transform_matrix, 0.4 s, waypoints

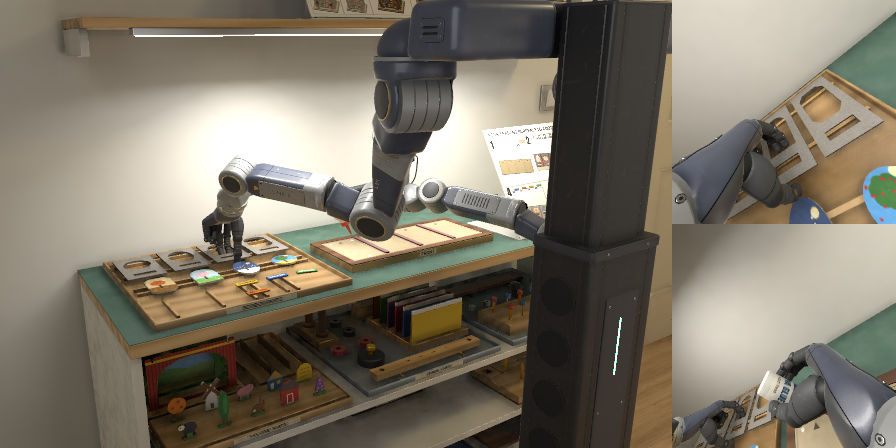R 555 54 959, 34 91 -22, 94 -35 0, 32, tips 15 21 125, 24 67 125, 6 68 125, -10 43 56, -21 41 51. L 605 316 862, -1 0 -100, -100 1 1, 55, tips 15 -11 124, 24 -82 125, 7 -82 125, -10 -40 66, -21 -39 60. Base. Camera -711 851 1337, 82 -51 -28, -53 -85 -1
right matrix: 0.079 0.937 0.340 0.555 0.210 -0.349 0.913 0.054 0.975 -0.001 -0.224 0.959; gripper: 0.032; thumb: 0.015 0.021 0.125; index: 0.024 0.067 0.125; middle: 0.006 0.068 0.125; ring: -0.010 0.043 0.056; little: -0.021 0.041 0.051
left matrix: -0.006 -1.000 -0.009 0.605 -1.000 0.006 -0.003 0.316 0.003 0.009 -1.000 0.862; gripper: 0.055; thumb: 0.015 -0.011 0.124; index: 0.024 -0.082 0.125; middle: 0.007 -0.082 0.125; ring: -0.010 -0.040 0.066; little: -0.021 -0.039 0.060
base: 0.000 0.000 0.000

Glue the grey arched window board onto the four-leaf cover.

right matrix: 0.079 0.937 0.340 0.554 0.209 -0.349 0.913 0.054 0.975 -0.001 -0.224 0.959; gripper: 0.017; thumb: 0.016 0.030 0.123; index: 0.023 0.062 0.124; middle: 0.007 0.063 0.124; little: -0.021 0.041 0.052
left matrix: -0.006 -1.000 -0.009 0.605 -1.000 0.006 -0.003 0.316 0.003 0.009 -1.000 0.863; gripper: 0.047; thumb: 0.015 -0.016 0.124; index: 0.024 -0.077 0.125; middle: 0.007 -0.077 0.125
